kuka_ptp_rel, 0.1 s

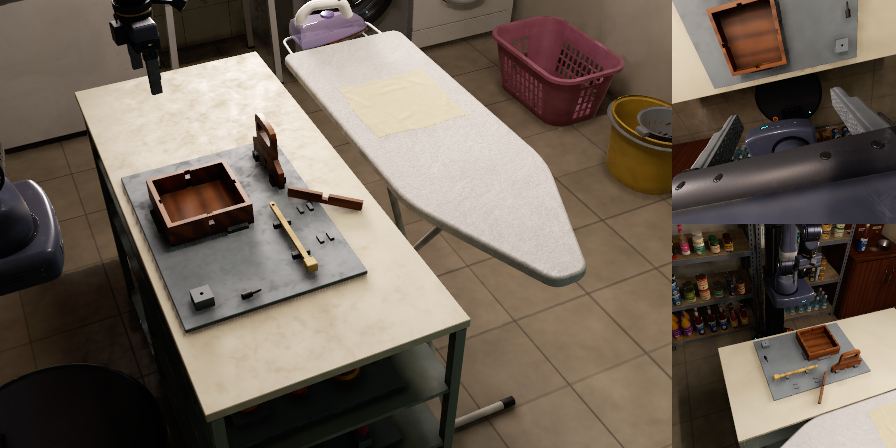R joints 7 6 81 -1 92 -11, 407 -42 432, 1 -1 -100, 7 -100 1, 102. Torso joints 570. Base. Camera 175 -1435 1198, 31 70 -64, 91 -42 -2

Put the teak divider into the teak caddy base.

PTP_REL {A1 -0.52, A2 2.15, A3 -0.14, A4 -0.88, A5 -2.64, A6 -4.88}
GRIP(66.6)
